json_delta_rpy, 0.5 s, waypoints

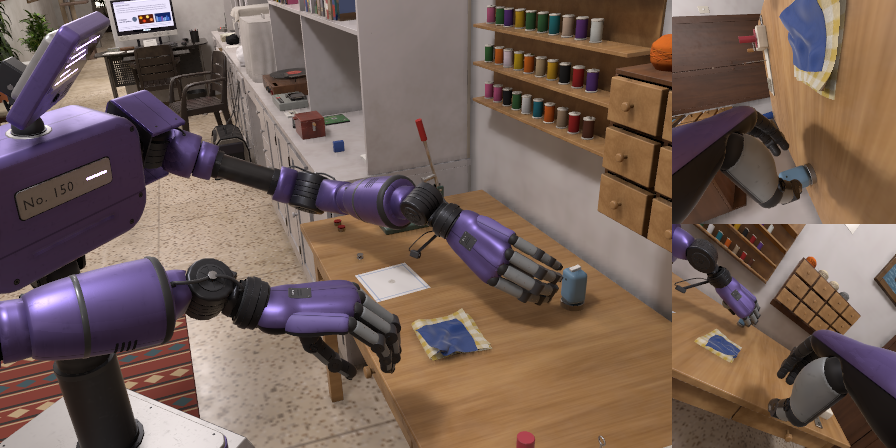R 956 -14 148, 35 24 -90, 74 52 43, 50, tips 26 44 218, 37 120 219, 7 120 219, -22 121 213, -48 124 191. L 1159 492 81, 70 50 -51, -58 81 1, 75, tips 27 -33 217, 37 -134 219, 7 -134 219, -22 -135 213, -48 -138 191. Camera 1422 -812 860, -48 77 -42, 86 50 -9

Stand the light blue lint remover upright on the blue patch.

{"right": {"position": {"x": -0.2, "y": -0.1, "z": 0.0}, "rotation": {"roll": -0.1, "pitch": 0.1, "yaw": 0.0}, "thumb": {"thumb_x": 0.1, "thumb_y": 0.0, "thumb_z": 0.0}, "ring": {"ring_x": 0.0, "ring_y": 0.1, "ring_z": 0.0}, "little": {"little_x": 0.0, "little_y": 0.1, "little_z": 0.0}}, "left": {"position": {"x": 69.2, "y": 49.4, "z": -27.0}, "rotation": {"roll": -0.3, "pitch": -1.0, "yaw": 1.0}, "thumb": {"thumb_x": 0.0, "thumb_y": 2.3, "thumb_z": 0.6}, "index": {"index_x": 0.0, "index_y": 0.6, "index_z": 0.0}, "middle": {"middle_x": 0.0, "middle_y": 1.5, "middle_z": -0.5}, "ring": {"ring_x": 0.0, "ring_y": 0.3, "ring_z": 0.0}, "little": {"little_x": 0.0, "little_y": 1.0, "little_z": 0.0}}}
